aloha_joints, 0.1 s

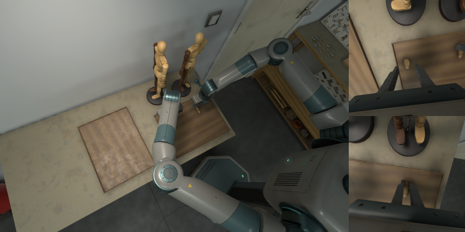R joints 96 22 -125 94 -90 57 91, 626 -128 21, 5 -2 -100, -33 -94 1, 18. L joints 84 19 -97 76 -90 84 36, 673 99 74, -9 3 -100, -35 -94 0, 56. Torso joints 747. Base. Camera 530 405 1028, 14 -35 -93, -73 -66 14
[1.471, 0.338, -1.696, 1.323, -1.570, 1.467, 0.631, 0.44, 1.675, 0.381, -2.187, 1.640, -1.570, 0.995, 1.581, 0.14, 0.747, 0.000, 0.000, 0.000]

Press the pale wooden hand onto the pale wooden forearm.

[1.466, 0.336, -1.699, 1.320, -1.573, 1.463, 0.624, 0.44, 1.675, 0.381, -2.187, 1.640, -1.570, 0.995, 1.581, 0.00, 0.747, 0.000, 0.000, 0.000]
